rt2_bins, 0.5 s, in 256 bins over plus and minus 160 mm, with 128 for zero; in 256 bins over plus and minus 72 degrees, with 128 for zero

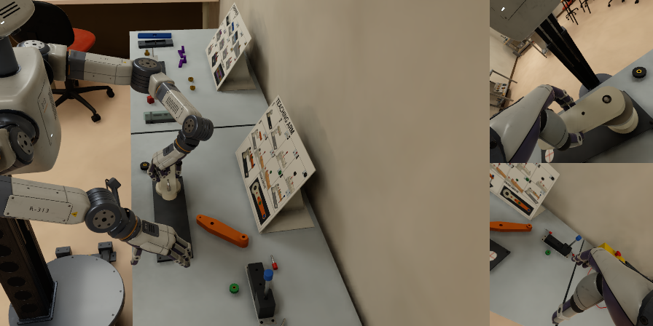R 408 -467 267, 0 0 -100, 100 0 0, 96, tips 15 -12 123, 21 106 124, 4 106 125, -13 107 122, -28 104 102. L 442 -48 142, 1 2 -100, 100 1 1, 44, tips 15 -14 125, 24 -73 125, 7 -73 125, -10 -43 56, -22 -42 51. Base. Camera 431 -1119 1119, 18 73 -65, 98 -20 6

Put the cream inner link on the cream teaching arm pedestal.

0 128 128 128 128 128 128 0 128 128 128 128 128 128 128 128 128 128 128 128 128 128 128 128 128 118 130 128 129 177 128 128 128 128 128 128 128 128 128 128 128 128 128 128 128 128 128 128
